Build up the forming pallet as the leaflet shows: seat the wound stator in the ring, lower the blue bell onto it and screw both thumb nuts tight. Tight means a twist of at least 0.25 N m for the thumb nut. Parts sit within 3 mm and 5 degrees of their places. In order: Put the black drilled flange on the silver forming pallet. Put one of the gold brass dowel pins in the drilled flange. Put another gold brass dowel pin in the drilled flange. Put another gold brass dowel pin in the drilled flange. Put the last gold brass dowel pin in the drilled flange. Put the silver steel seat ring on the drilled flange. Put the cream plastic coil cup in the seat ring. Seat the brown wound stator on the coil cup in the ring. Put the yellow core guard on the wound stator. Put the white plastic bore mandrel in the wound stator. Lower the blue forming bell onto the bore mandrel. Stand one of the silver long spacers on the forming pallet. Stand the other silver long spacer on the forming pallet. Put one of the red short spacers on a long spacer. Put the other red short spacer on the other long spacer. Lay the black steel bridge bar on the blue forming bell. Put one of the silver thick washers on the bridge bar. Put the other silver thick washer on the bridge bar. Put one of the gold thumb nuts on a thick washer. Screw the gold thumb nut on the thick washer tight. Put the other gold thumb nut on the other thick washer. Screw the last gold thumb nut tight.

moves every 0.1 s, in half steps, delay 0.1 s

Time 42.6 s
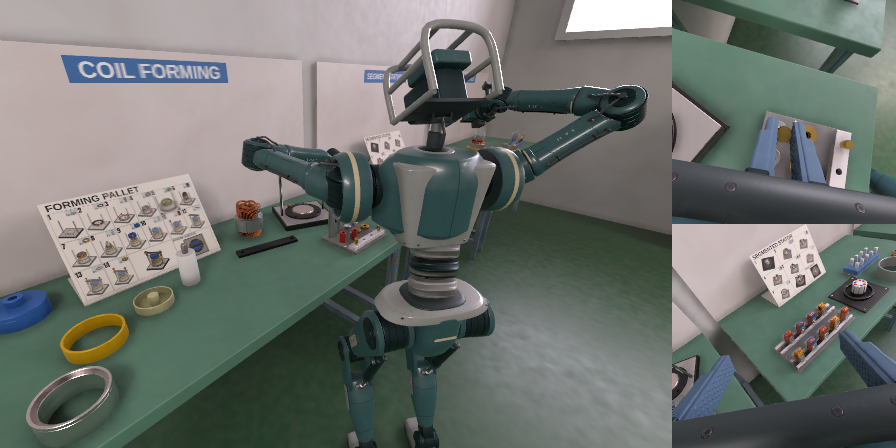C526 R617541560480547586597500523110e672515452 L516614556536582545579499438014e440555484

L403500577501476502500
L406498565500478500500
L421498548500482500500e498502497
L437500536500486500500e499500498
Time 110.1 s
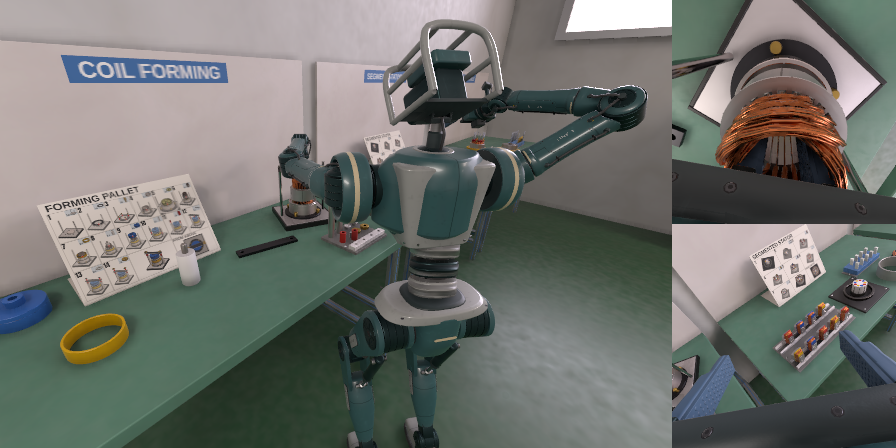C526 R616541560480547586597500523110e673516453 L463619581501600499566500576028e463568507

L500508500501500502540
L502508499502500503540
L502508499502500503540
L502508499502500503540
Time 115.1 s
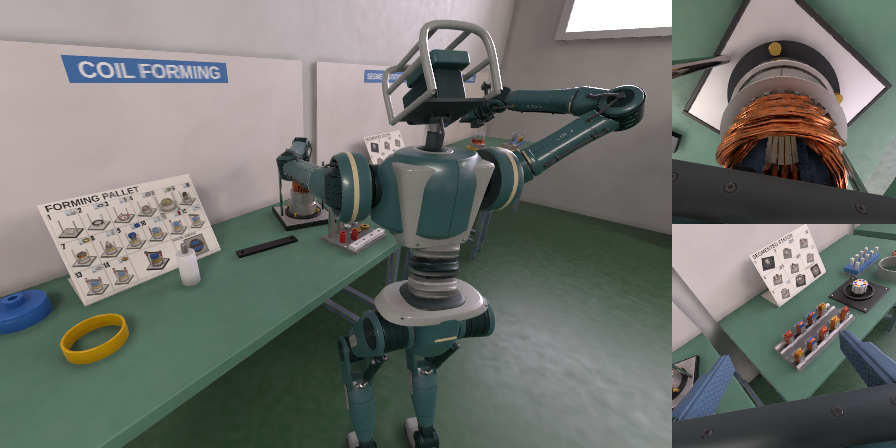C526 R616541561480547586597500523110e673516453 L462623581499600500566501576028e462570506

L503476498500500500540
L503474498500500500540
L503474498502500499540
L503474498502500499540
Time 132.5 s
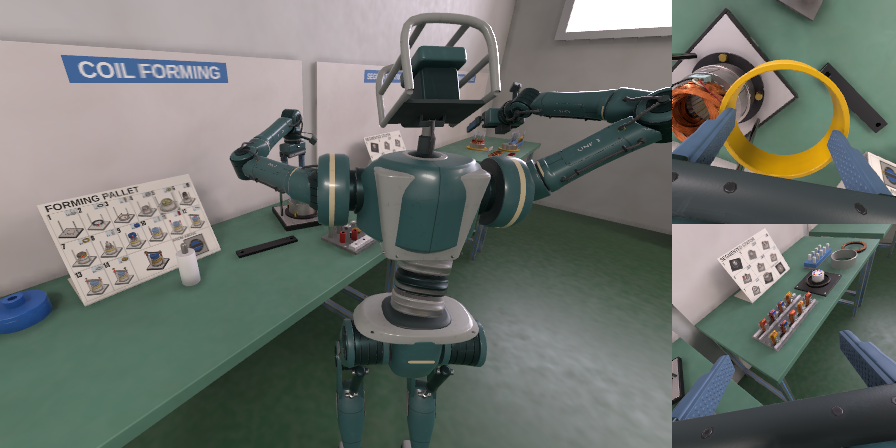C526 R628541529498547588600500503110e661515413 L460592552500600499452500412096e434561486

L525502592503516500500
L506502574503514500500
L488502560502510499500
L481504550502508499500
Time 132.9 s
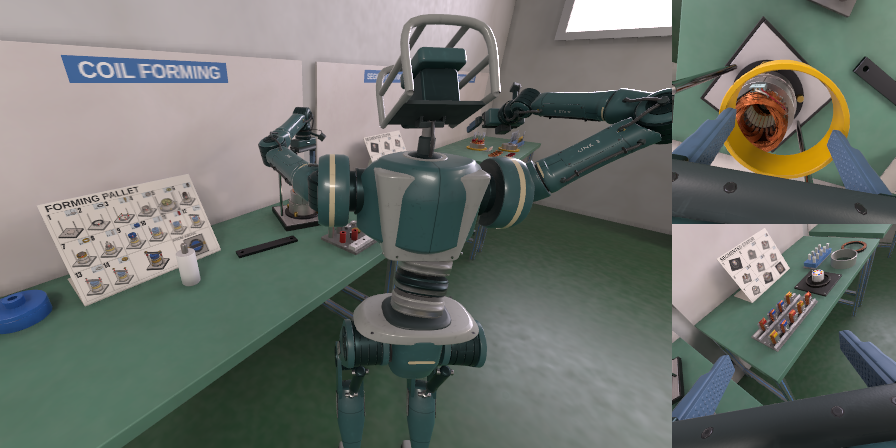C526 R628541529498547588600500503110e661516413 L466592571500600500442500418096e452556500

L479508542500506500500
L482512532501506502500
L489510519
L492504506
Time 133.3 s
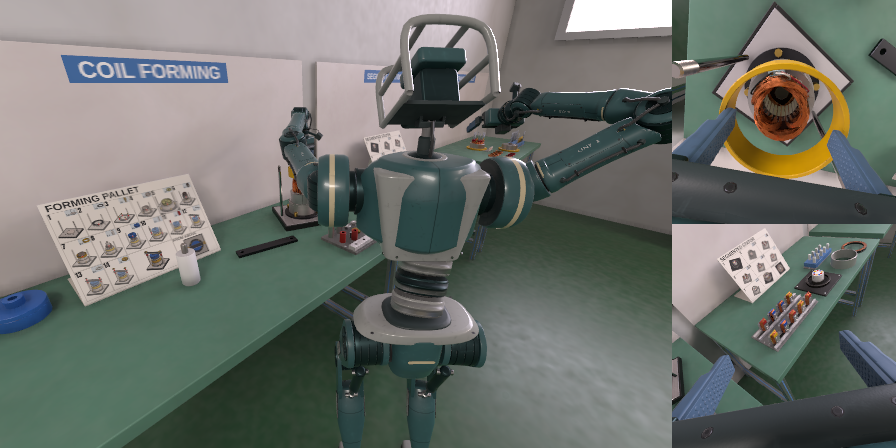C526 R628541529498547588600500503110e661516413 L463593581500600499438500421096e466554507

hold
hold
L498500501
hold
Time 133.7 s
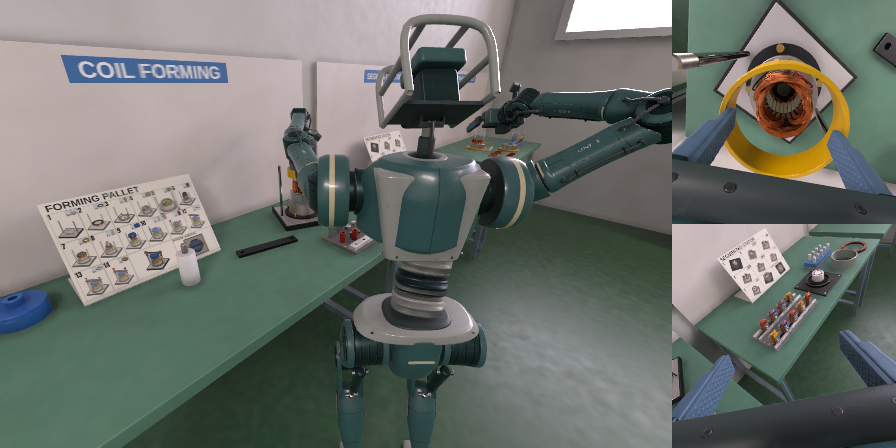C526 R628541529498547588600500503110e661516413 L462594581500600500438500422096e468554508

L500502500
L500510500
L499522498
L499530498
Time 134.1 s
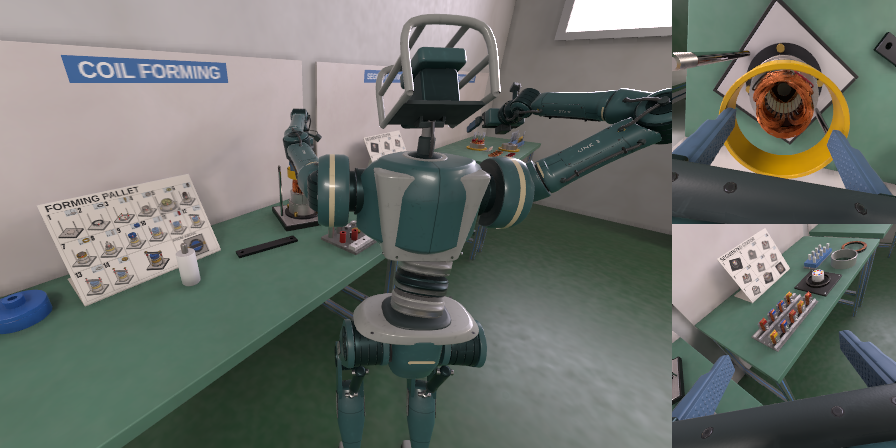C526 R628541529498547588600500503110e661516413 L462595581500600500438500422096e467554508

L500532500
L500538500
L500544500
L499546498
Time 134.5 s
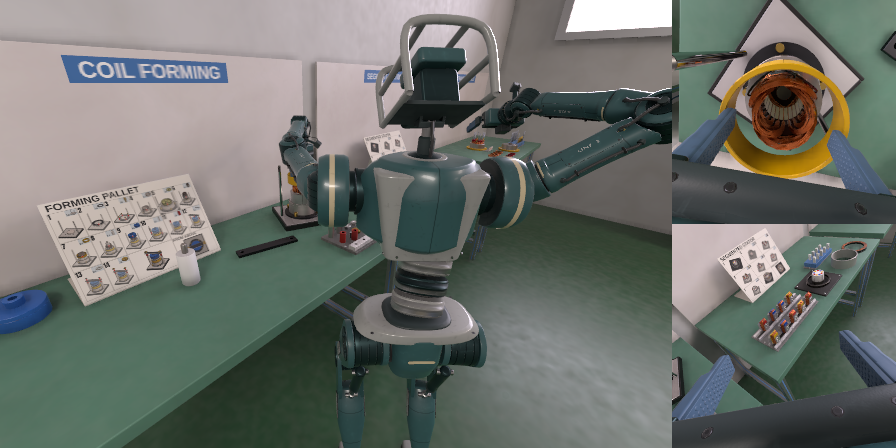C526 R628541529498547588600500503110e661516413 L462602581500600500438500422096e464558507

L500540500
L500528500
L500518500
L500512500
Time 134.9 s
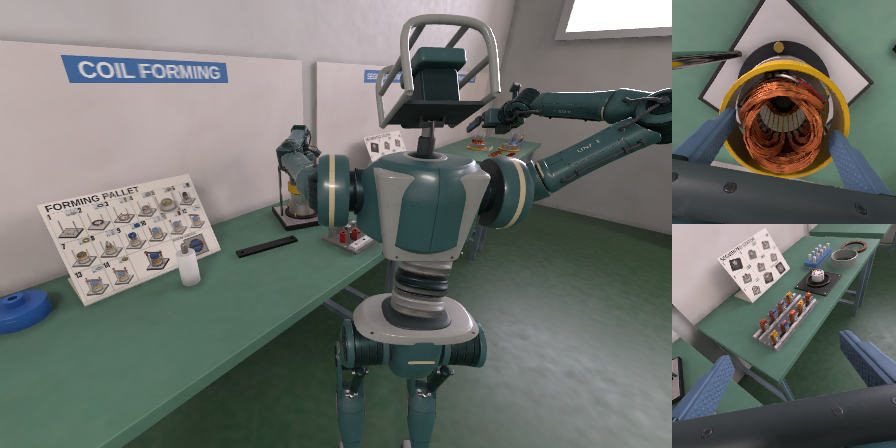C526 R628541529498547588600500503110e661516413 L462611581500600500438500422096e462563507

L500510500
L500510500
hold
hold
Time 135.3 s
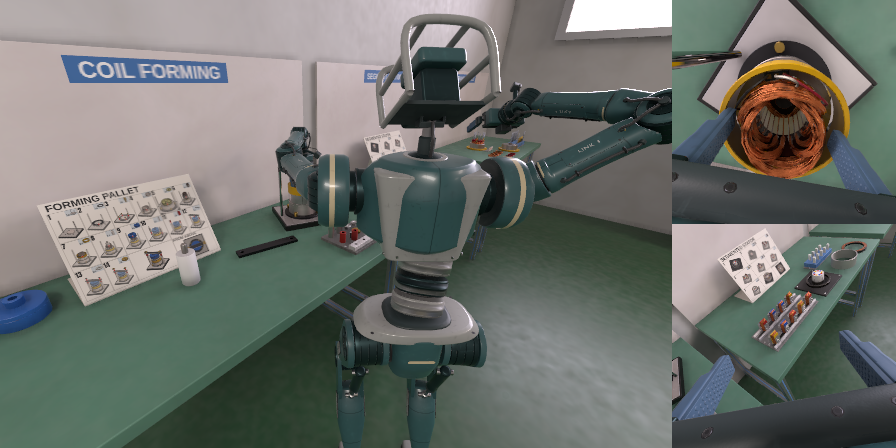C526 R628541529498547588600500503110e661516413 L462612581501600501438501422096e461564506

hold
L500508500
L497506500
L497508500
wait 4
L500508500
L501506502500494503500
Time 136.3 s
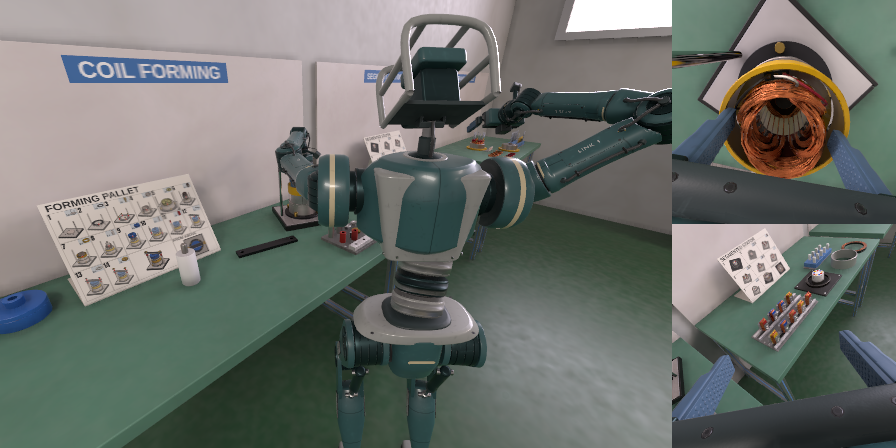C526 R628541529498547588600500503110e661516413 L462612581501600501438501422096e461564506

L500506503498492504500
L497506502498498504500
L492502503500506503500
L491498502501510502500
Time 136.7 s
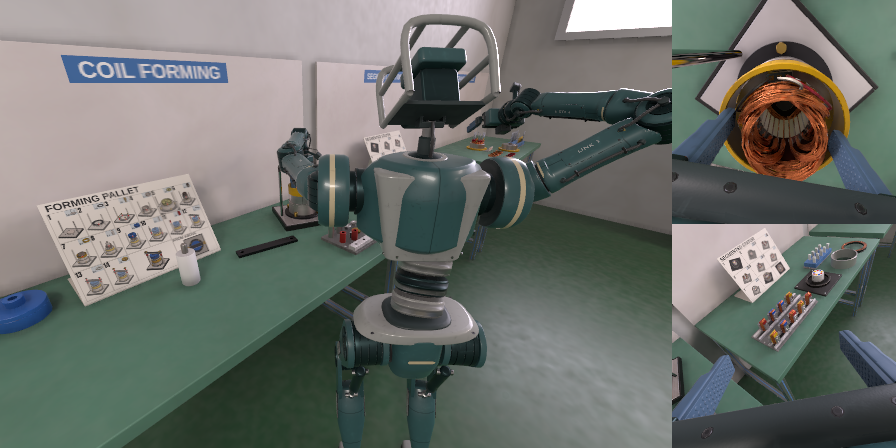C526 R629541529498547588600500503110e661516413 L462613582501600500439500421096e462564507

L490498500501510502500
L490498497501502502500
L492498496502494503500
L495498496501488504500
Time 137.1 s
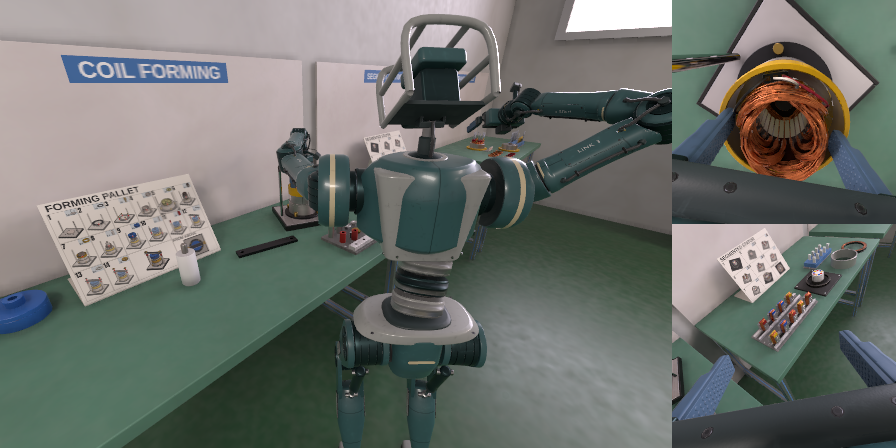C526 R629541529498547588600500503110e661516413 L462613581501600500436501423096e462564507

L495498496500490503500
L497498500500498503500
L497498500500504503500
L496498501
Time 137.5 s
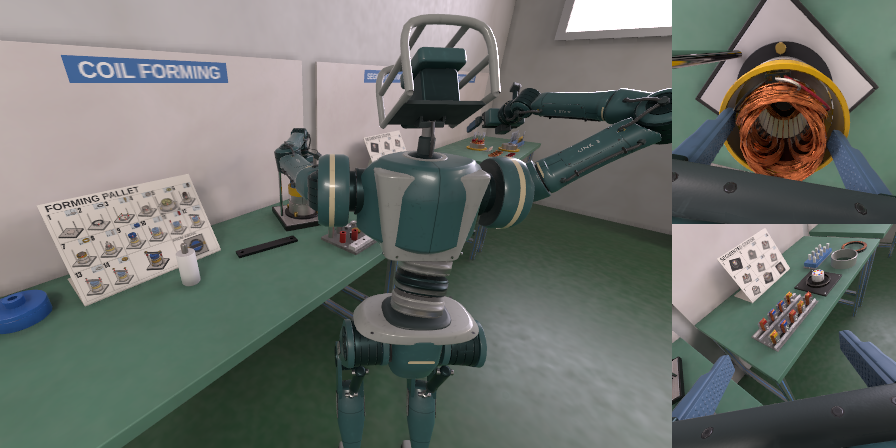C526 R628541529498547588600500503110e661516413 L462613581500600501439501421096e460564506

L494498499498502501500
L493498501
hold
L494498499
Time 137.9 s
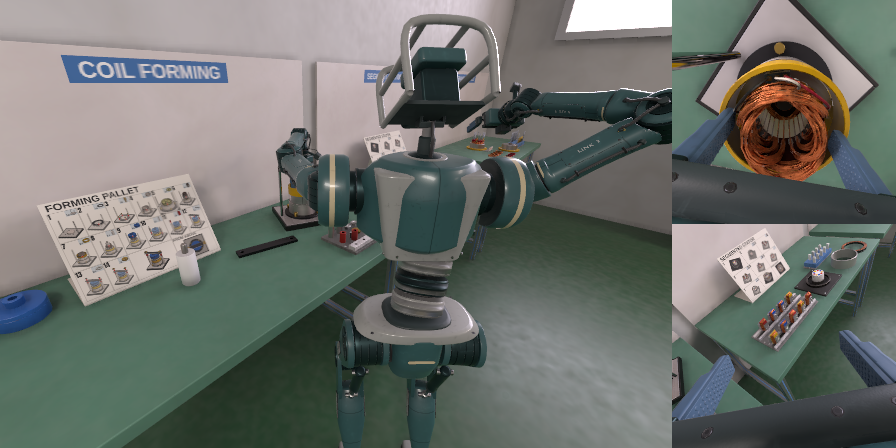C526 R628541529498547588600500503110e661516413 L462613581501600500438500422096e461564506

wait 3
L496508501
L496518501
L497522500
L497518500
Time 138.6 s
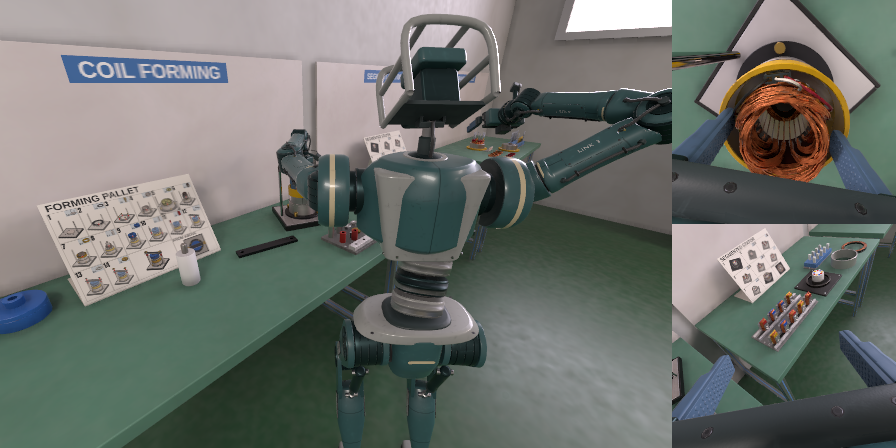C526 R628541529498547588600500503110e661516413 L462615582501600500438500422096e462565507

L497514500
L497512500
hold
L497502500
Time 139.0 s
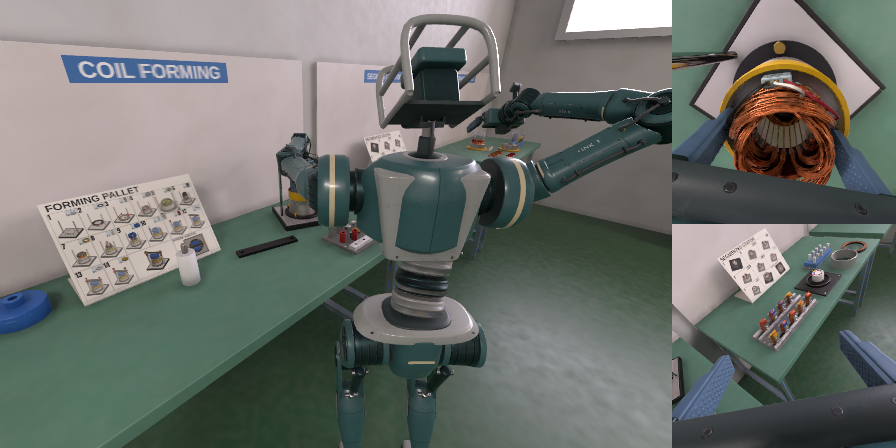C526 R628541529498547588600500503110e661516413 L462619582500600500438500422096e461567507

hold
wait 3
L497502500500500500494
hold
hold
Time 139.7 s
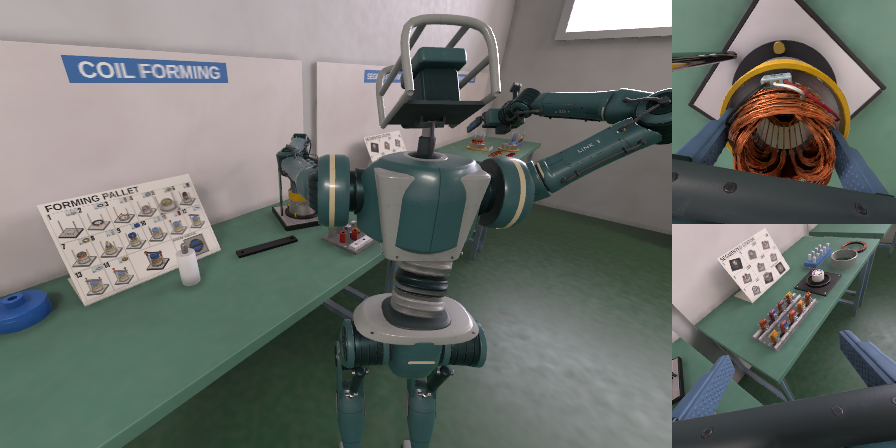C526 R628541529498547588600500503110e661516413 L462619581500600500438500422090e462567507

hold
L498496501
L500482500
L502462499
L502438499
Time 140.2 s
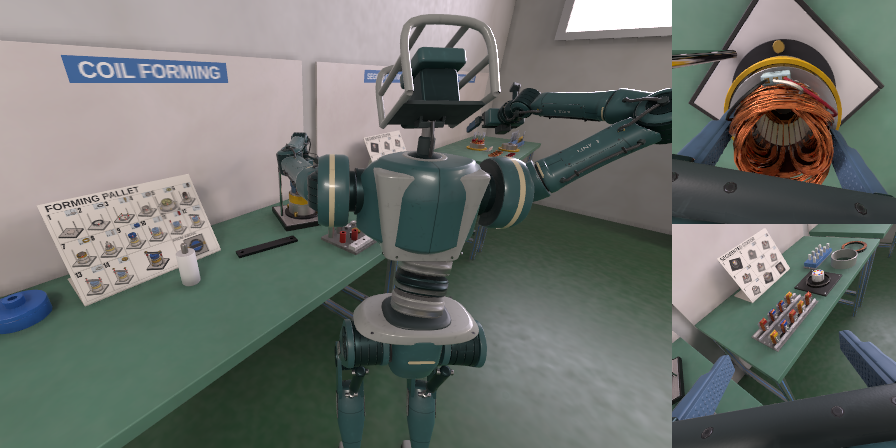C526 R628541530498547588600500503110e661516413 L462617581500600500438500422090e462566507

L500430500
L499436498
L497452492502498499500
L485466474500492497500
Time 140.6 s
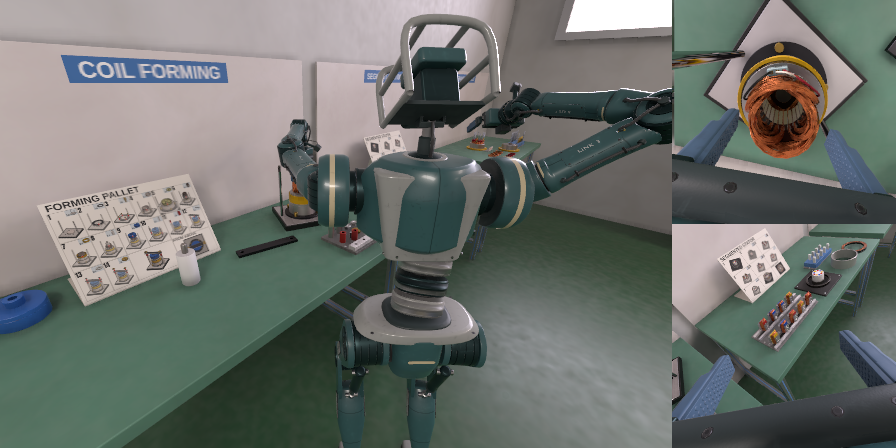C526 R628541529498547588600500503110e661516413 L462603581500600500438500422090e463560507

L471478449499486496500
L454488424499480493500
L444496404500474490460
L438500394500470487460
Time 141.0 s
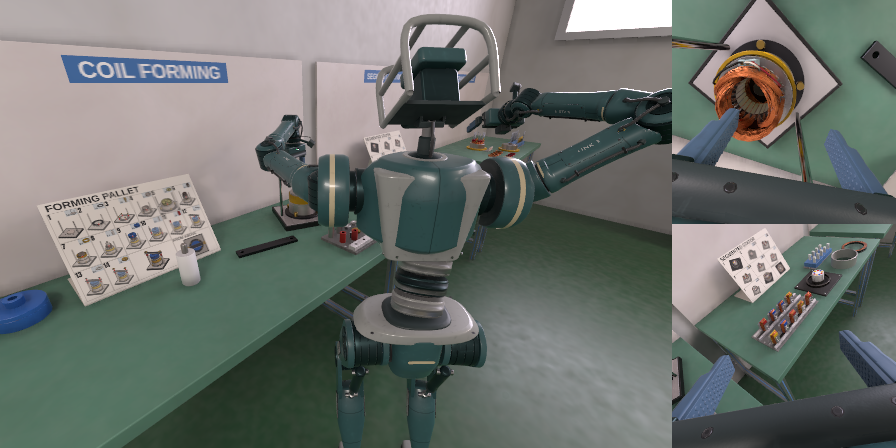C526 R628541529498547588600500503110e661516413 L455599569504600501448503415089e447559498

L438504391499468488460
L437506392499468488460
L437508392497468487500
L437508392499468486500
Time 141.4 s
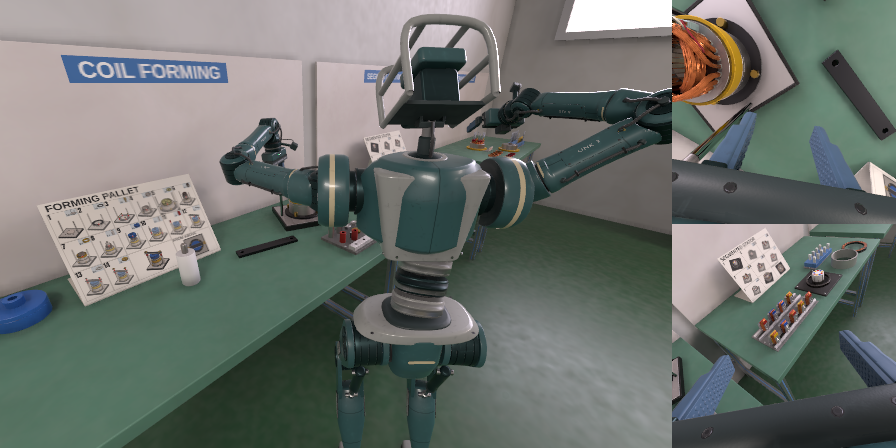C526 R628541529498547588600500503110e661516413 L441600546511599503469507405053e427564476

L438508394499468488500
L437506392499468488500
L437506392497468487500
L435506393499468486500
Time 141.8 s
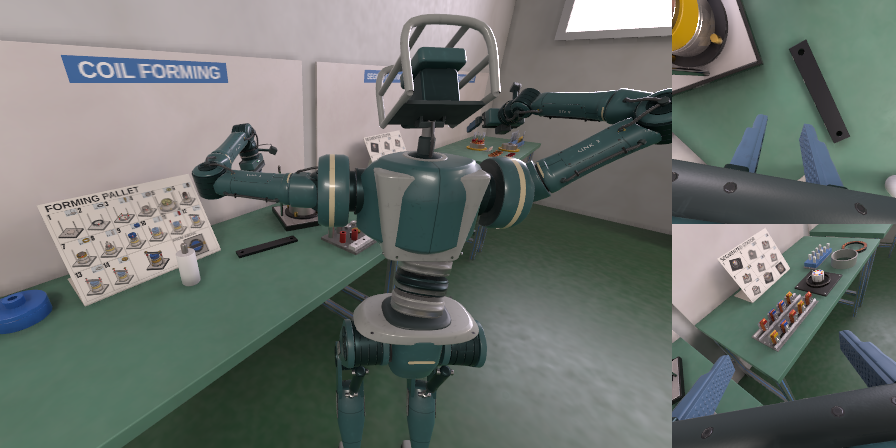C526 R628541529498547588600500503110e661516413 L428601523519598507493508401035e417565450

L436506395500468487500
L438506394499466488500
L438506394499466488500e515494395
L436506395499468488500e521500403
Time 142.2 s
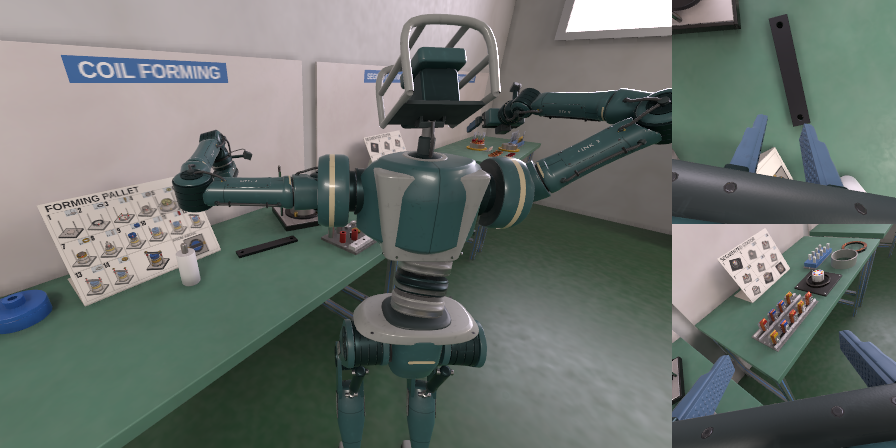C526 R628541529498547588600500503110e661516413 L415603501526596512518507402035e416564425

L436508395499470488500e524504416
L436508395499470488500
L435508393500468490500
L435508393500468490500
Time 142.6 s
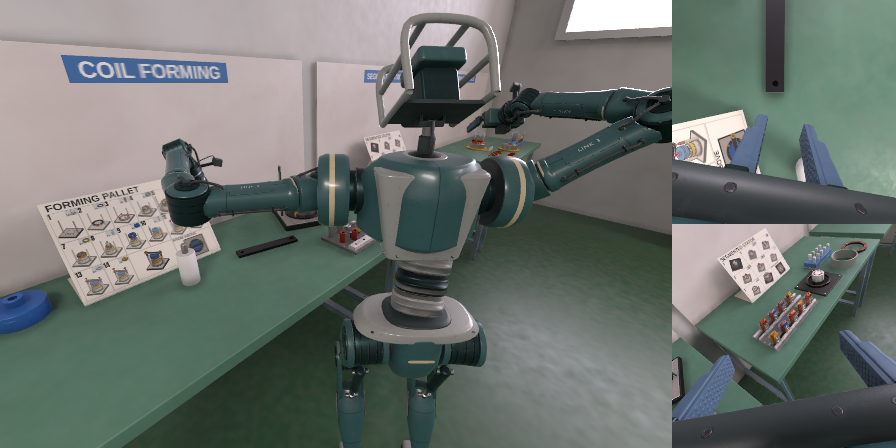C526 R628541529498547588600500503110e661515413 L402604479530594518540505409035e422564406

L437510399500472490500
L445512409500474490500e517508467
Re503504500 L453514423498478491500
L467516447499486496500
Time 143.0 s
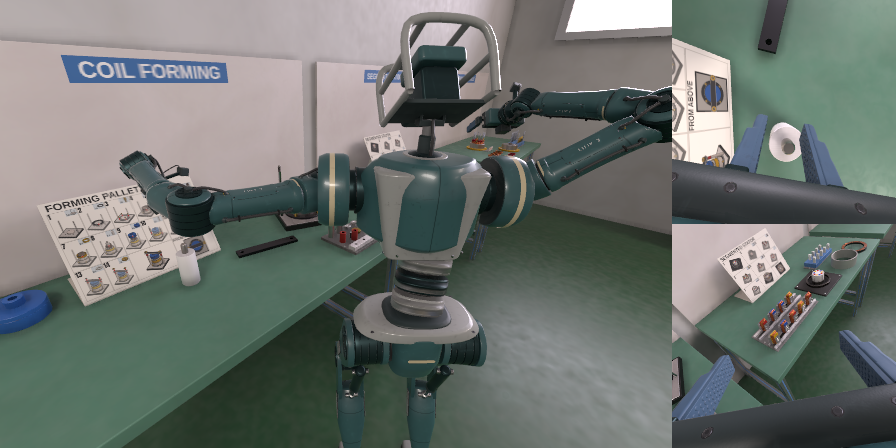C526 R628541529498547588600500503110e661515413 L389606458533591525559501419035e427564395

L481514469499492498500
L492508486
hold
L500500500
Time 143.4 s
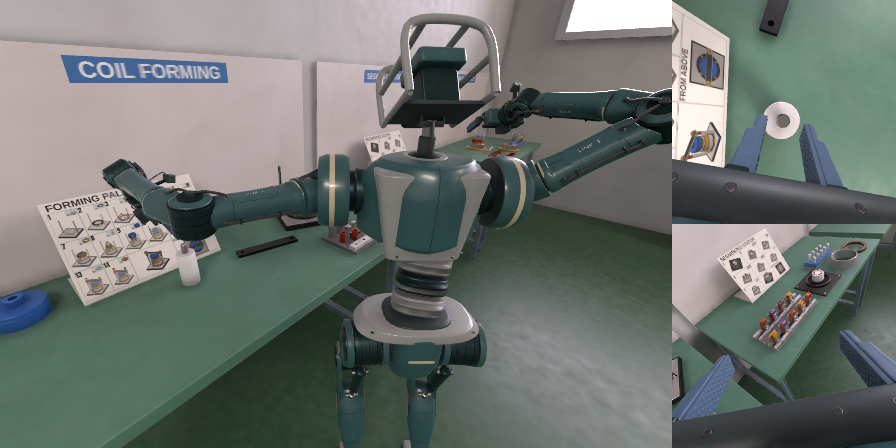C526 R628541529498547588600500503110e661516413 L386609452533591527563500422035e428565393

hold
hold
L506510505
L510522510
L512536509
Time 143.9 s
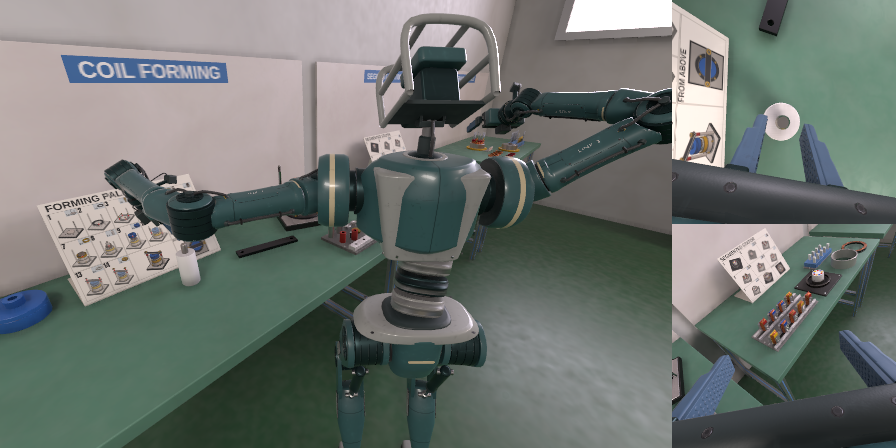C526 R628541529498547588600500503110e661516413 L386610453533591526563500422035e428566393

L508542507
L504544502
L501540502
L500530500
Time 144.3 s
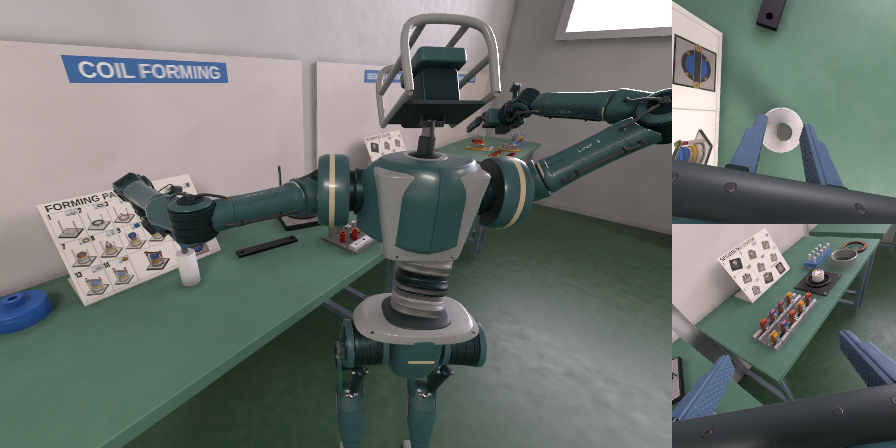C526 R628541529498547588600500503110e661516413 L388619454533591527563500422035e429567393

L498520501
L500510500
hold
hold
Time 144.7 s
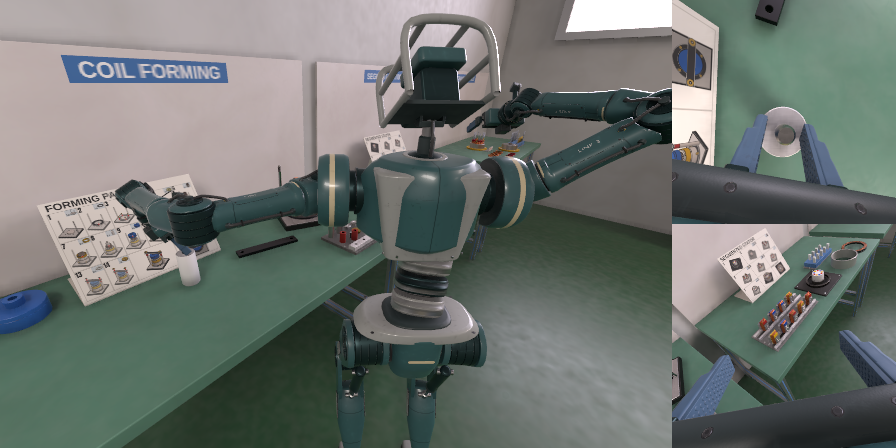C526 R628541529498547588600500503110e661516413 L388623454533591527563500422035e429568393

L500500500500500500465
hold
hold
hold
hold
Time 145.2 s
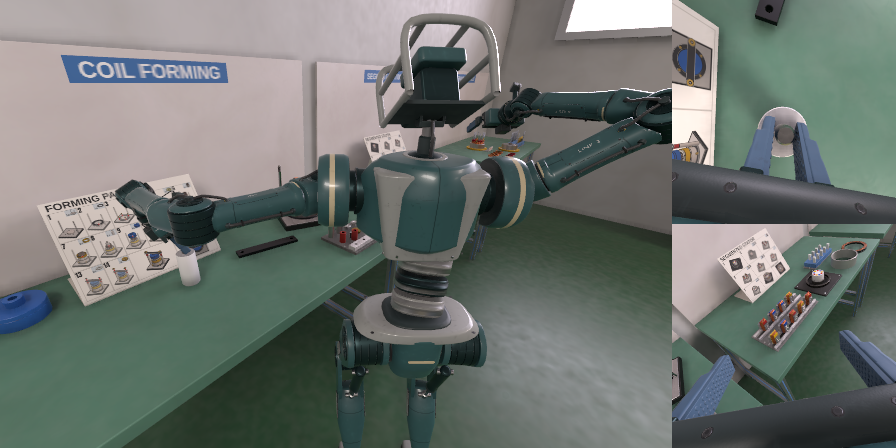C526 R628541529498547588600500503110e661516413 L388623454533591527563500422018e429568393

hold
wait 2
L500486500
L501472502
L505454506
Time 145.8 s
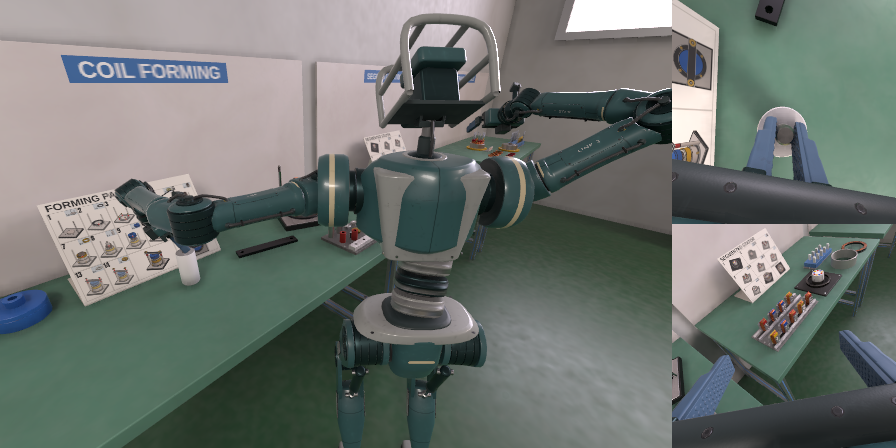C526 R628541529498547588600500503110e661516413 L388621454533591526563500422017e429568393

L515440516
L533432540
L555430561
L570438580502502499500e491494515
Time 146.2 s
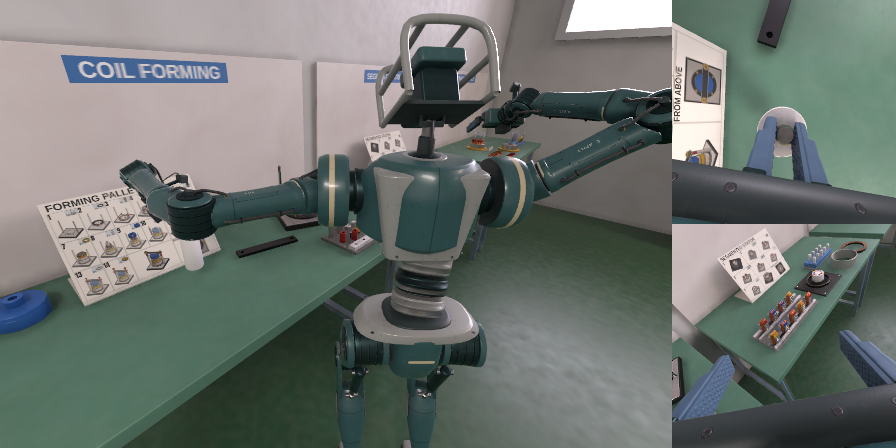C526 R628541529498547588600500503110e661516413 L393609459532591526563500422017e429565393

L577450587e484502525
L581460592502502499500
L583464595500502500500
L583468595
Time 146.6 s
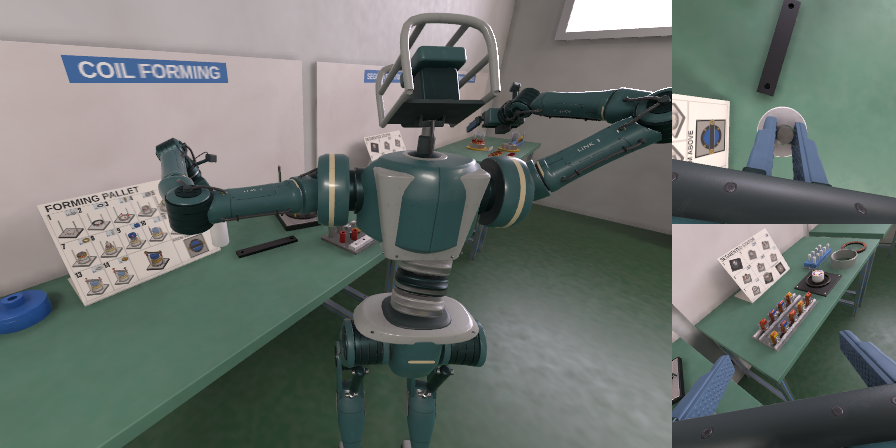C526 R628541529498547588600500503110e661515413 L409599478533591526562500421017e426564397

L582470596500502497500
L582470596
L583470595502502499500
L583468595
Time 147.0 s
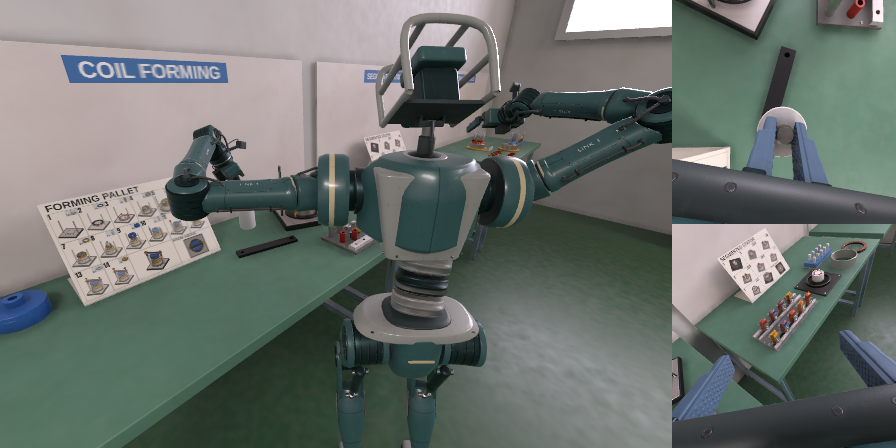C526 R628541529498547588600500503110e661515413 L427593498534591525561499421017e420562411

L583468595500502500500
L583470595500502500500
L583470595502502499500
L583468595502502499500
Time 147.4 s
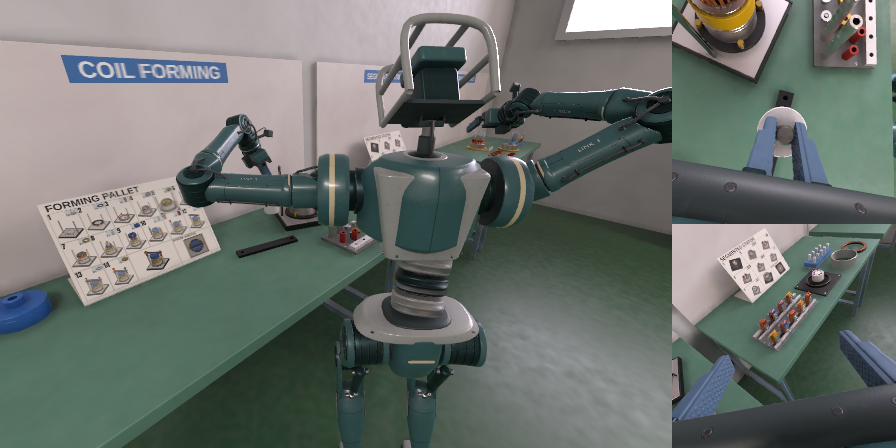C526 R628541529498547588600500503110e661515413 L444587519534591525560500420017e416563432

L581468594
Re499500498 L577470597500502500500e527494620
L573468601e538484615
L562466606502502499500
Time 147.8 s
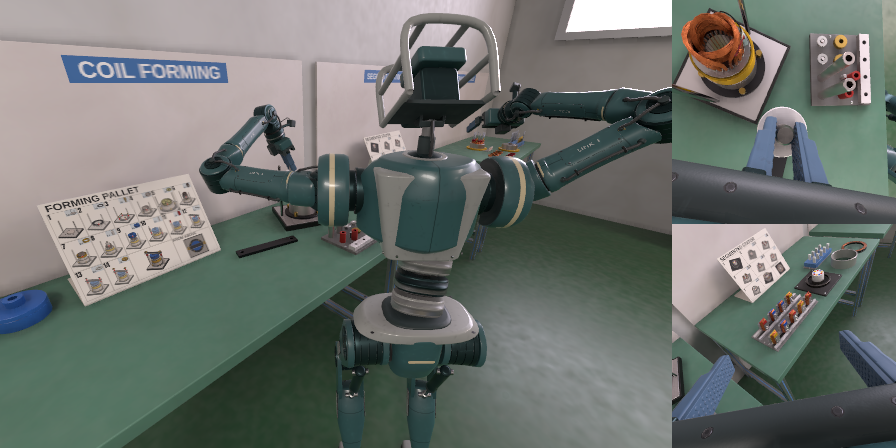C526 R628541529498547588600500503110e661515413 L461581539534591524559499419017e419564459

L550466611502502499500
L528470608
L508472595501502502500
L494480570
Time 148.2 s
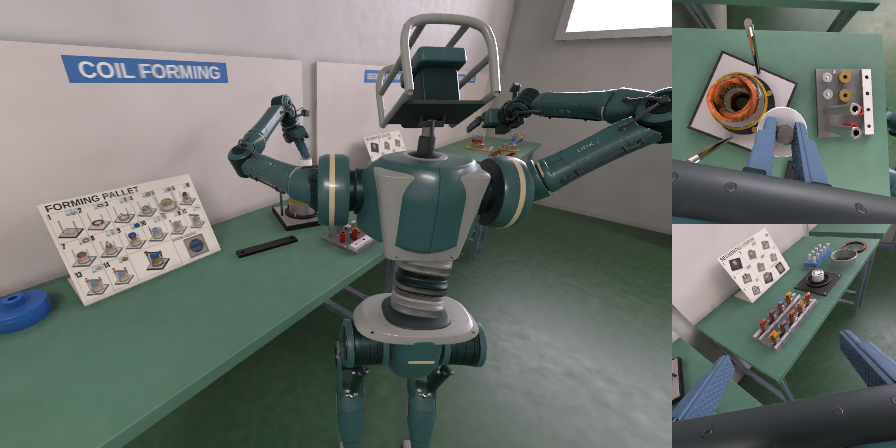C526 R628541530498547588600500503110e661515413 L470575562535591524558499418017e432560482

L489486544
L489492521502500499500
hold
hold
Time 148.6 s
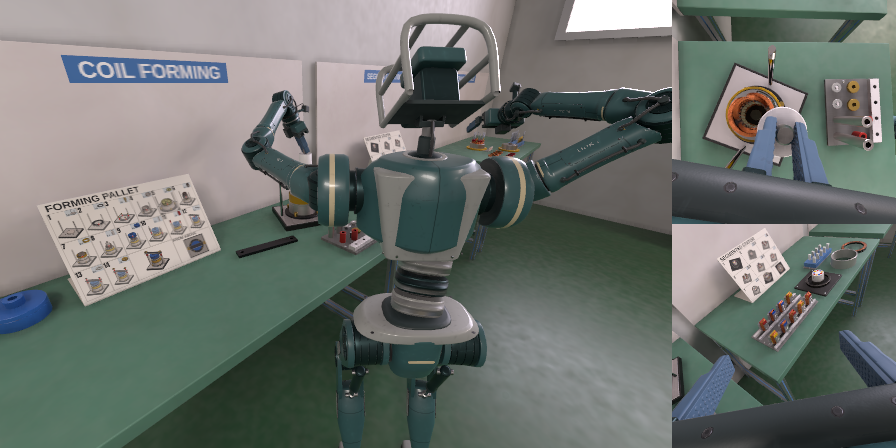C526 R628541529498547588600500503110e661515413 L469573571535591524557499418017e440556491

hold
L493500513
L486502528
L482504542
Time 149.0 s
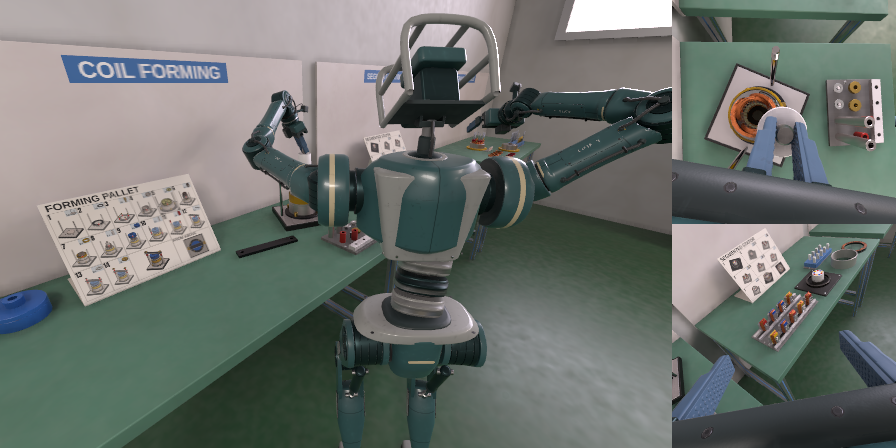C526 R628541529498547588600500503110e661515413 L467573572535591524557499418017e440556491

L481506547
L483508541
L488512527
L494512512
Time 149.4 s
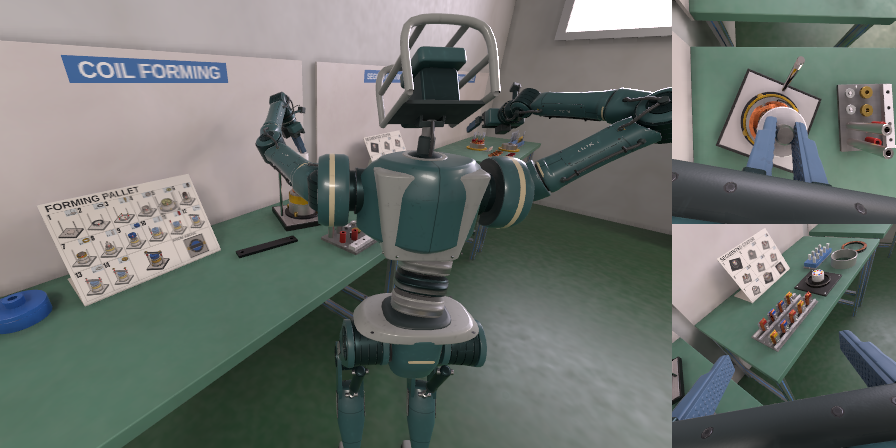C526 R628541530498547588600500503110e661515413 L464575581535591523557499418017e449553498

L497512502
L499510498
L499508498
L502504499
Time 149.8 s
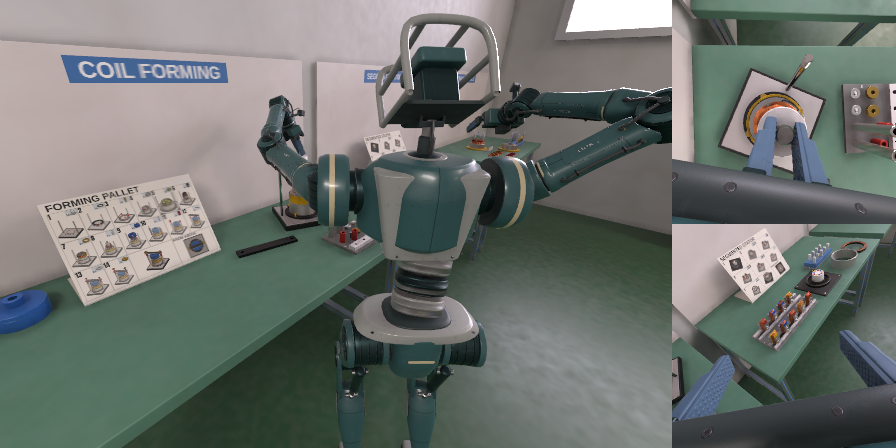C526 R628541529498547588600500503110e661515413 L463578582535591524557500418017e450554499

hold
hold
hold
L500510500
L500526500
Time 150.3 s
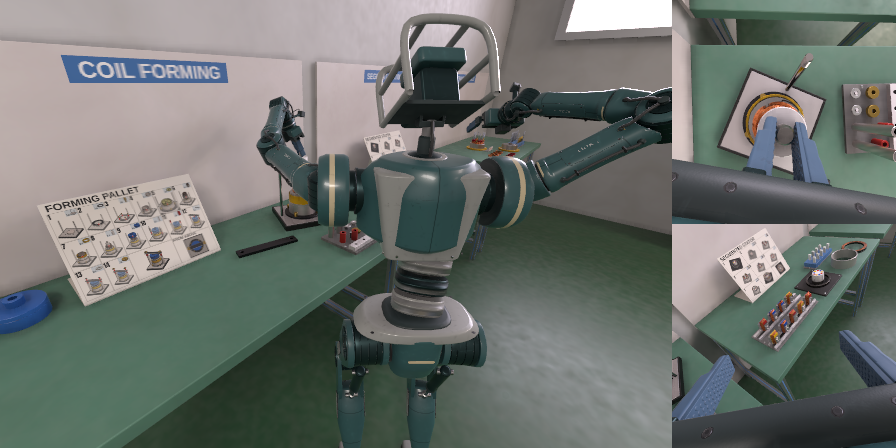C526 R628541529498547588600500503110e661515413 L463579582535591524557500418017e449555499

L499542498
L499546498
L499546498
L499546498
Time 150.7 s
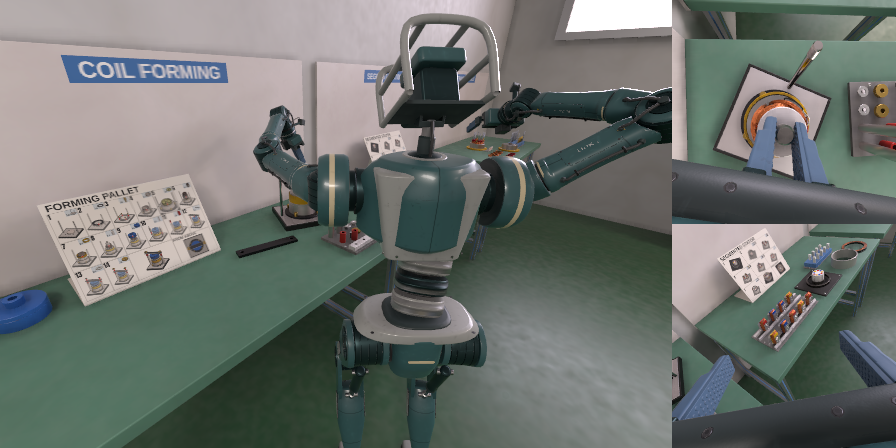C526 R628541529498547588600500503110e661515413 L463588582535591524557500418017e447559497

L499548498
L500548500
L500542500
L499536498501500502500
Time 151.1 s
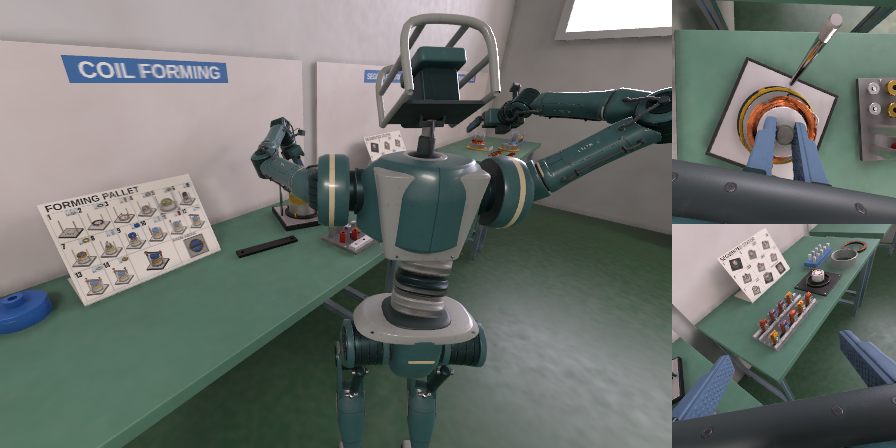C526 R628541529498547588600500503110e661515413 L463599582535591524557499418017e444565496

L497528500
L497518500
L497508500
hold
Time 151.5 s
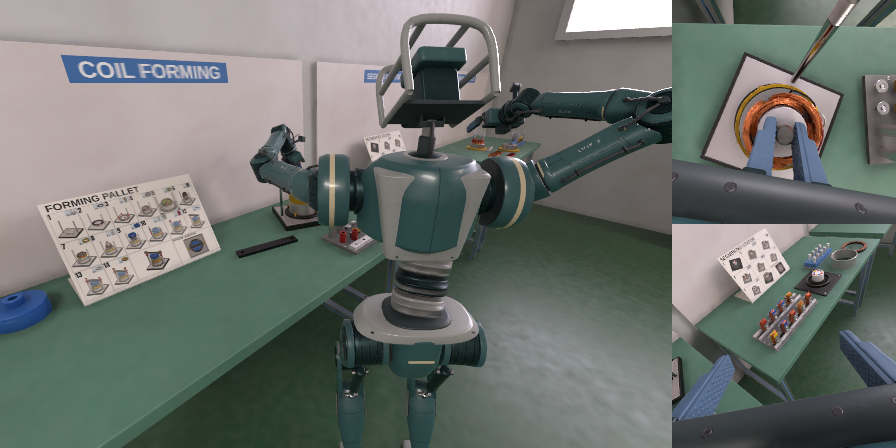C526 R628541529498547588600500503110e661515413 L463604582535591524557500418017e444568495

hold
L498504501500498500510
hold
hold
hold
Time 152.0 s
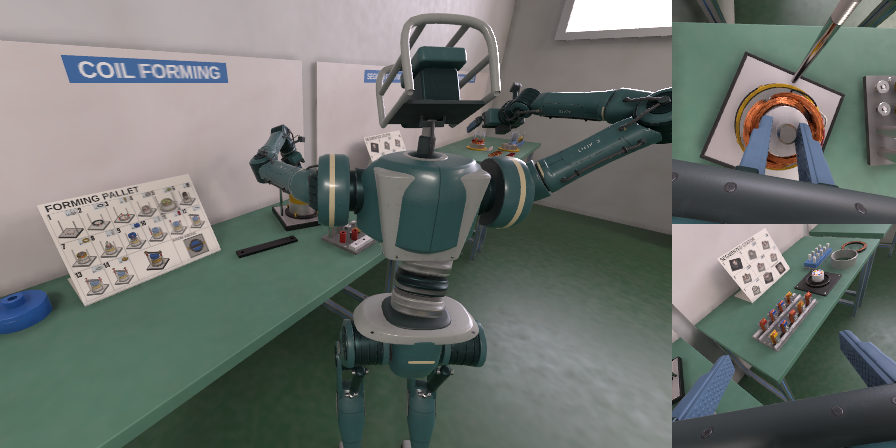C526 R628541529498547588600500503110e661515413 L463604582535590524557500418028e443568495

L502490499
L502476499
L503462500
L503456500
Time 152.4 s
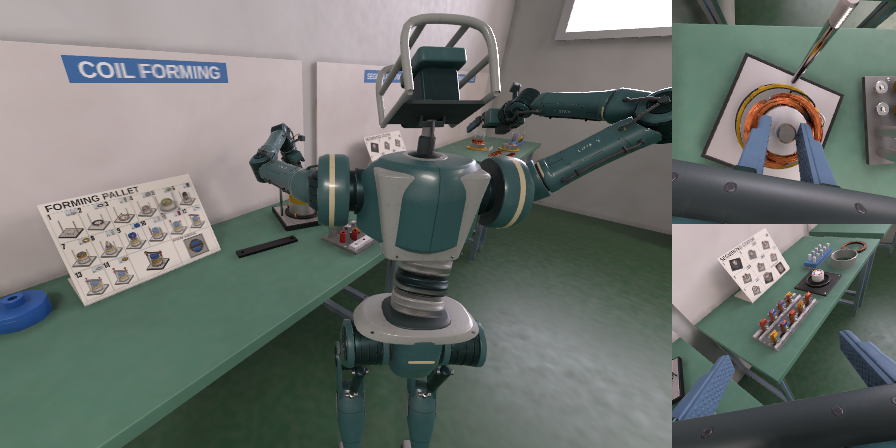C526 R628541529498547588600500503110e661515413 L463602582535591524557500418027e443567495

L502452493502498499500
L502450483505492496500
L502444466508484494500
L505436448511474489500
